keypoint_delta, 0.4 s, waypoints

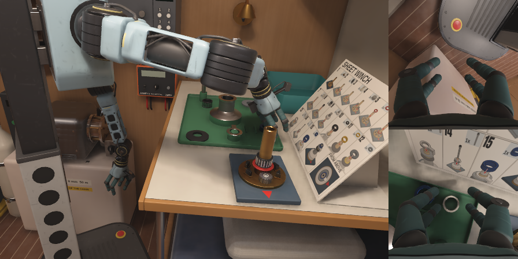R 288 418 834, 48 87 12, 23 0 -97, 51, tips 19 -33 131, 19 34 131, -19 33 131, -19 -33 131. L -320 895 1058, -19 98 -8, -60 -18 -78, 46, tips 19 31 131, 19 -31 131, -19 -31 131, -19 31 131. Base. Camera 1358, 2 47 88, 100 -5 0

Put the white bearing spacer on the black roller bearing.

R502510507501500496499500504t500499500i500500500m500501500r500500500 L500500500498499496503500503t500500500i500500501m500500501r500500501
